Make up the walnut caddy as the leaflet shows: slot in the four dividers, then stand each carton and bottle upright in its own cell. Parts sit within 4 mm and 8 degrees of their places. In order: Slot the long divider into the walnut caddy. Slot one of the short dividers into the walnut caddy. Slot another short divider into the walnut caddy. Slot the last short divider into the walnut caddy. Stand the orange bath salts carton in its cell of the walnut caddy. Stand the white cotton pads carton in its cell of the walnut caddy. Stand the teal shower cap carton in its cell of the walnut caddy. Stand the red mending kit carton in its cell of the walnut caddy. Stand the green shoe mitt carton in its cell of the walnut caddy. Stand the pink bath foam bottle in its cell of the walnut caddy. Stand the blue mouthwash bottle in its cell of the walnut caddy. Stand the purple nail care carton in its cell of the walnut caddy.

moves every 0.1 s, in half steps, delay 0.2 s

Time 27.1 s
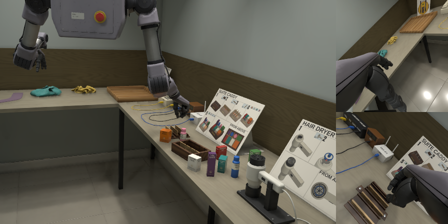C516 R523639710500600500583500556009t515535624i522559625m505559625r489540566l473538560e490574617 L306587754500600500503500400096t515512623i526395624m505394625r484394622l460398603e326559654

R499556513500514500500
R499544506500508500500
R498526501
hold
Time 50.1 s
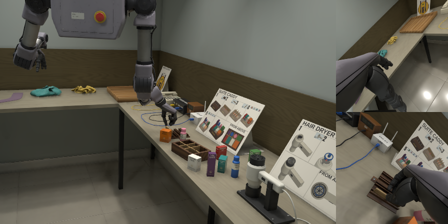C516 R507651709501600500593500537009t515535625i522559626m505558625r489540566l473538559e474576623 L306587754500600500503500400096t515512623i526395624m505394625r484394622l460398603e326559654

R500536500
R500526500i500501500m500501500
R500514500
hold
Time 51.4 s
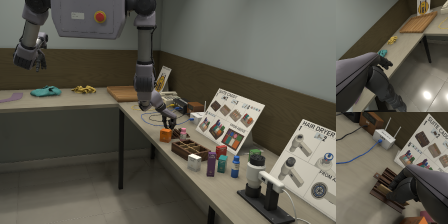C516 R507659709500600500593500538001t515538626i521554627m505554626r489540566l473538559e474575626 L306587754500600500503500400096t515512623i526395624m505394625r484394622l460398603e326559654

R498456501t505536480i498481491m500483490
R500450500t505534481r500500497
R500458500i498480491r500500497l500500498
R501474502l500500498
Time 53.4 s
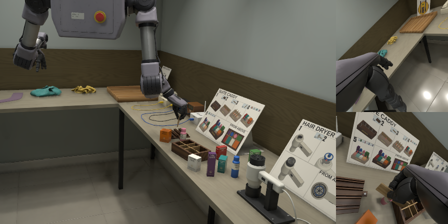C516 R523632676504600504599497484000t515542624i521555626m505554625r488542556l472539551e484572599 L306587754500600500503500400096t515512623i526395624m505394625r484394622l460398603e326559654

R559500370500562493500
R561502372498560494500
R555510382500556496500
R547520399500548496500
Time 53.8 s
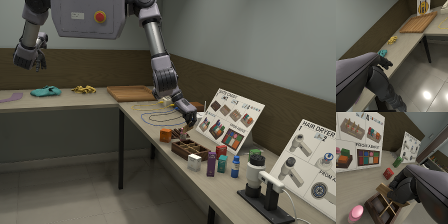C516 R535632648509599503581494442000t515542624i521555626m505554625r488542556l472539551e498563585 L306587754500600500503500400096t515512623i526395624m505394625r484394622l460398603e326559654

R532540427498536497500
R522554456499522498500
R509550480500510500500
R503534493
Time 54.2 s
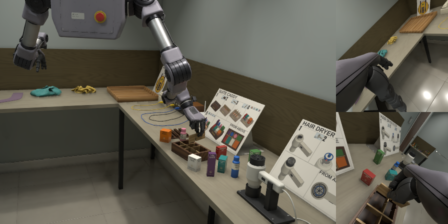C516 R544638629513599500560492420000t515542624i521555626m505554625r488542556l472539551e511554579 L306587754500600500503500400096t515512623i526395624m505394625r484394622l460398603e326559654

R498516501
hold
hold
hold
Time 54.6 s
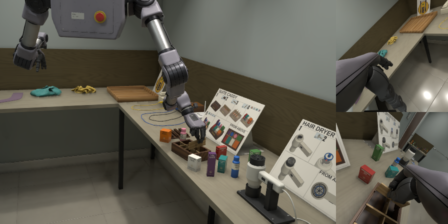C516 R545645628513599500558492419000t515542624i521555626m505554625r488542556l472539551e508557581 L306587754500600500503500400096t515512623i526395624m505394625r484394622l460398603e326559654

hold
R502506499497500499500
R503512501496500500500t506533482i498478489r500501499l500501499
R501514502
R500510500
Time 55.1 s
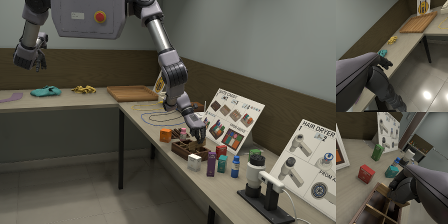C516 R545645627513599498558491419000t515542624i521555626m505554625r488542556l472539551e508557581 L306587754500600500503500400096t515512623i526395624m505394625r484394622l460398603e326559654

R500508500
R500508500
R500506500
hold
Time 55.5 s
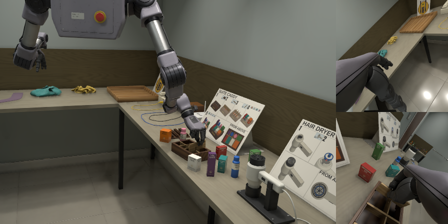C516 R545648628513599498558491419000t515542624i521554626m505554625r488543555l472540550e507559583 L306587754500600500503500400096t515512623i526395624m505394625r484394622l460398603e326559654

hold
R499500498
R496502498500498500500
R499504498498498501500
R500504500496500505500
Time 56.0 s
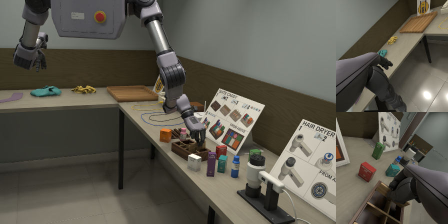C516 R545648627513599498558491419000t515542624i521554626m505554625r488543555l472540550e506559583 L306587754500600500503500400096t515512623i526395624m505394625r484394622l460398603e326559654

R501506502495500508500
R504508502495500508500
R503506501497500507500
hold
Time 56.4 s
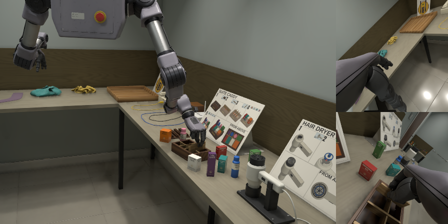C516 R545649628509599495559491420000t515542624i521554626m505554625r488543555l472540550e507560584 L306587754500600500503500400096t515512623i526395624m505394625r484394622l460398603e326559654

hold
R500512500
R500524500
R498528501498502501500
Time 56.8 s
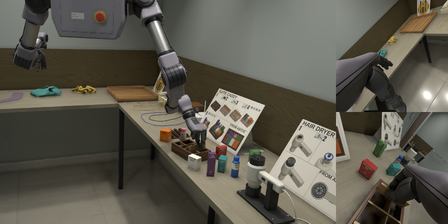C516 R545650628507600494559491420000t515542624i521554626m505554625r488543555l472540550e508560585 L306587754500600500503500400096t515512623i526395624m505394625r484394622l460398603e326559654

R500526500
R500522500
R500516500
R500510500
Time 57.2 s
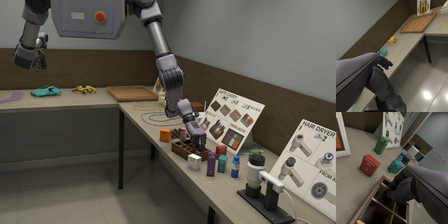C516 R545656628506600494558491419000t515542624i521554626m505554625r488543555l472540550e505562589 L306587754500600500503500400096t515512623i526395624m505394625r484394622l460398603e326559654

R500506500
hold
hold
Rt505525488i499483492m500488494
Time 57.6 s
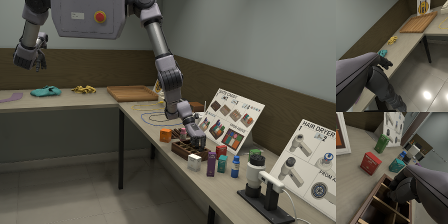C516 R545658628506600493558491419000t515541624i521554626m505554625r488543555l472540550e504564590 L306587754500600500503500400096t515512623i526395624m505394625r484394622l460398603e326559654

Rt501509497i500494498m500496498
Rt500499500i500501500m500501500
R500500500
Ri500501500m500501500
Rt500500499m500502500
Rt500498500i500502500m500504500
Rt500496500i500503500m500505500
Rt500497500i500504499m500506500
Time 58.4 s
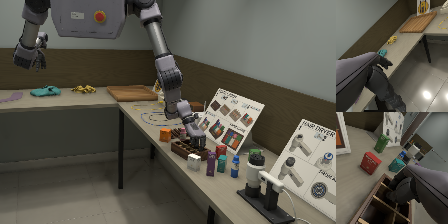C516 R545658628506600493558491419002t515539624i521557626m505555625r488543555l472540550e504564590 L306587754500600500503500400096t515512623i526395624m505394625r484394622l460398603e326559654

Ri500502499m500506500
Rm500506500
Ri500499500
R504498495
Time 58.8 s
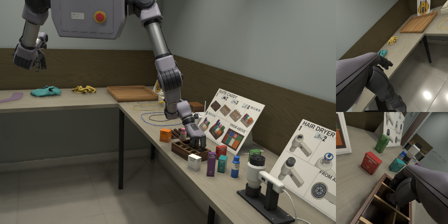C516 R545658628506600494558491419008t515536624i522560625m505557624r488543555l472540550e504564591 L306587754500600500503500400096t515512623i526395624m505394625r484394622l460398603e326559654

R504496495m500506501
R504494495
R503486493m500506502
R503476493
R502462496
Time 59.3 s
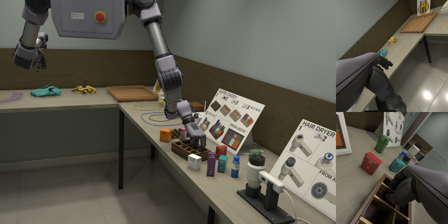C516 R545657628506600494558491419008t515536624i522560625m505559624r488543555l472540550e504564590 L306587754500600500503500400096t515512623i526395624m505394625r484394622l460398603e326559654

R499454503m500497500r500498504l500498504
R501460502t500499500m500495499r500499505l500499504
R500478500r500499505l500499505
R500492500m500498500r500499506l500499505
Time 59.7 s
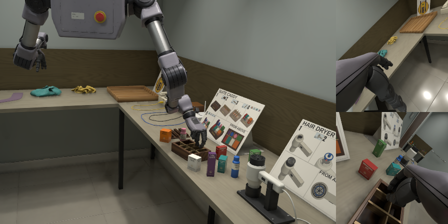C516 R545649628506600494558491419010t515536624i522559625m505562626r488542557l472539552e508560586 L306587754500600500503500400096t515512623i526395624m505394625r484394622l460398603e326559654

R500498500r500499505
Rr500499504l500499503
Rr500499502
R497498502500498500500t500497501i500502500m500502500l500500501
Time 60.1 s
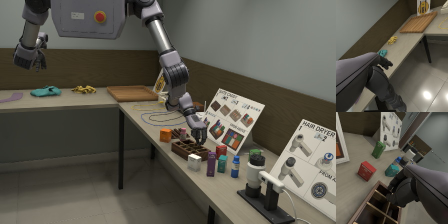C516 R545647628506600494558491419009t515535624i522559625m505559625r489541564l473538558e510558585 L306587754500600500503500400096t515512623i526395624m505394625r484394622l460398603e326559654

R490482514500496500500t500493501i501506500m500506500l500500501
R475464532501492502500t500490500i501509500m500509500
R455458564501482502500t500489500i501511500m500511500
R434462590502474503500t500489500i501511500m500511500
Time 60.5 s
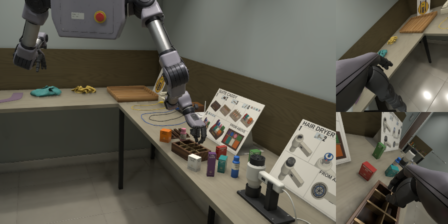C516 R544644630506600494560491421017t515531625i522563625m505563625r489540566l473538559e509558584 L306587754500600500503500400096t515512623i526395624m505394625r484394622l460398603e326559654

R419478608503470505500t500488500i501511500m500511500
R413494617503468505500t500488500i501511500m500511500
R409500622502466503500t500488500i501511500m500511500
R409500622503466505500t500488500i501511500m500511500
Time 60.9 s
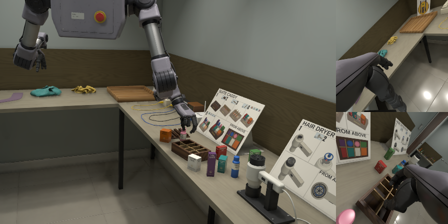C516 R530637649504600497574495433044t515518625i523577625m505576625r489540566l473538560e498565589 L306587754500600500503500400096t515512623i526395624m505394625r484394622l460398603e326559654

R415500613503468505500t500490500i501510500m500510500
R427502601502472503500m500507500
R444504576504478502500
R467504545504488502500
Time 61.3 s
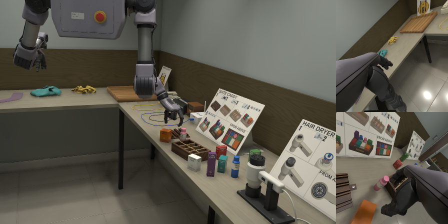C516 R510638674501600499589498453071t515504625i524590625m505590625r489540566l473538560e476574606 L306587754500600500503500400096t515512623i526395624m505394625r484394622l460398603e326559654

R487504517501494502500
R496502505
hold
hold
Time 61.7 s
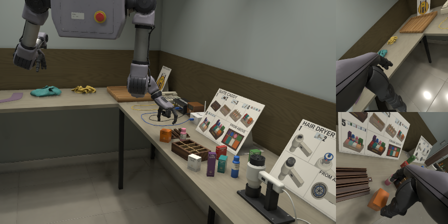C516 R504638683500600499592500461075t515502625i525592625m505592625r489540566l473538560e468575614 L306587754500600500503500400096t515512623i526395624m505394625r484394622l460398603e326559654

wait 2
R500524500t500503500i500496500m500497500
R501548502500498500500t500504500i500495500m500495500
R501560502502496499500t500504500i499495500
R501558502t500504500i499495500m500495500
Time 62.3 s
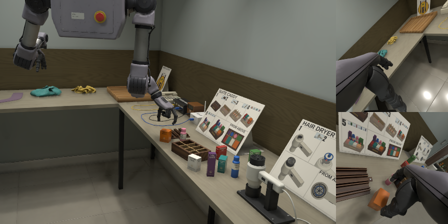C516 R504640683500600500592500461074t515502625i525591625m505591625r489540566l473538560e468575614 L306587754500600500503500400096t515512623i526395624m505394625r484394622l460398603e326559654

R499548498t500504500i500495500m500495500
R500532500t500504500i500495500m500495500
R500514500t500504500i500495500m500495500
R500504500t500504500i500495500m500495500
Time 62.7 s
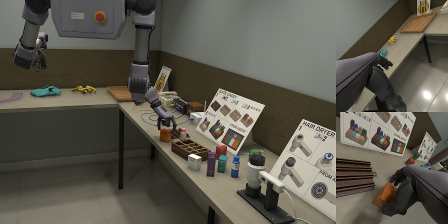C516 R504652683501600500593500463062t515507625i524584625m505585625r489540566l473538560e469575617 L306587754500600500503500400096t515512623i526395624m505394625r484394622l460398603e326559654

Rt500504500i500495500m500495500
Rt500504500i500495500m500495500
Rt500504500i500499500m500495500
Rt501507499i500497499m500497499
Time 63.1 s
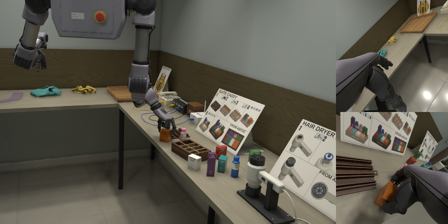C516 R504654683501600500593500463052t515512625i523579625m505579625r489540566l473538560e469575618 L306587754500600500503500400096t515512623i526395624m505394625r484394622l460398603e326559654

Rt502521496i499491498m500491497r500501498l500500498
Rt503534492i499483497m500485495r500500497
Rt503537490i499482496m500483494l500500497
Rt503537490i498480496m500480494r500500497
